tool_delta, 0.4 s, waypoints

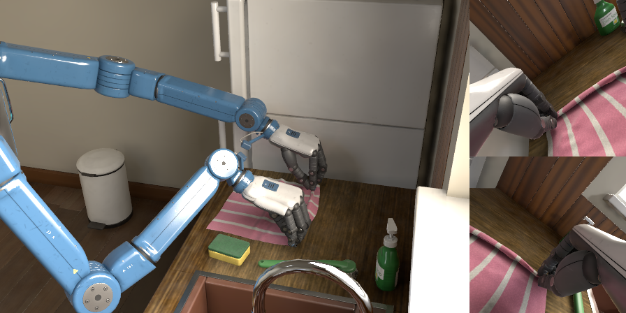R 121 972 1205, 28 95 -9, 91 -30 -28, 0, tips 21 54 178, 30 71 178, 5 69 178, -18 70 173, -40 73 155. L 189 973 1438, 27 96 -9, -91 29 30, 0, tips 21 -59 177, 30 -72 179, 5 -71 178, -18 -70 173, -39 -73 155. Camera 1001, -2 52 86, 100 4 0

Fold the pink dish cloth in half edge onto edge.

R501499499t502518494i499491497m500496498l500500500 L500501498500500500501t502486495i499509497m501505498l500500500
